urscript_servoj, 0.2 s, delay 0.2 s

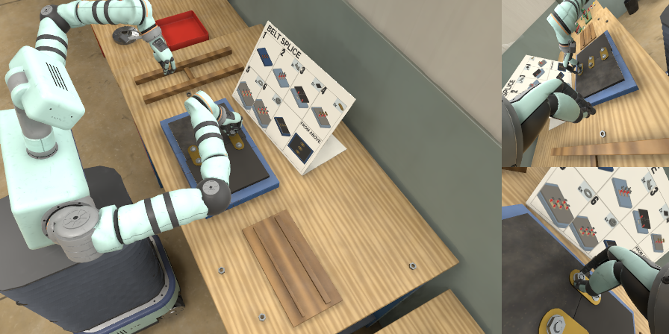R joints 99 34 -71 92 86 -103 114, 587 16 909, 0 0 -100, 100 -2 0, 5, tips 13 28 104, 13 53 105, 6 38 53. L joints 71 95 -40 112 144 -79 -6, 471 271 1004, -1 1 -100, -42 91 1, 0, tips 11 -41 102, 17 -35 103, 3 -39 104. Torso joints 159. Base. Camera 290 -717 1887, 25 50 -83, 90 -44 0
servoj([1.7331, 0.5848, -1.2424, 1.6074, 1.4960, -1.7944, 1.9848]) # right
rq_move(240) # right
set_thumb([0.013, 0.028, 0.104]) # right
set_index([0.013, 0.053, 0.105]) # right
set_middle([0.006, 0.038, 0.053]) # right
servoj([1.2452, 1.6626, -0.7060, 1.9549, 2.5121, -1.3777, -0.1055]) # left
rq_move(255) # left
set_thumb([0.011, -0.041, 0.102]) # left
set_index([0.017, -0.035, 0.103]) # left
set_middle([0.003, -0.039, 0.104]) # left
set_torso([0.159])
set_base([0.000, 0.000, 0.0000])

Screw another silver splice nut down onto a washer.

servoj([1.9439, 0.3738, -1.4655, 1.2887, 1.9632, -2.1969, 2.8458]) # right
rq_move(255) # right
set_thumb([0.015, 0.035, 0.102]) # right
set_index([0.015, 0.042, 0.102]) # right
servoj([1.2469, 1.6617, -0.7060, 1.9560, 2.5109, -1.3777, -0.1028]) # left
set_thumb([0.014, -0.047, 0.099]) # left
set_index([0.017, -0.033, 0.102]) # left
set_middle([0.004, -0.037, 0.103]) # left
set_base([0.000, 0.000, 0.0001])
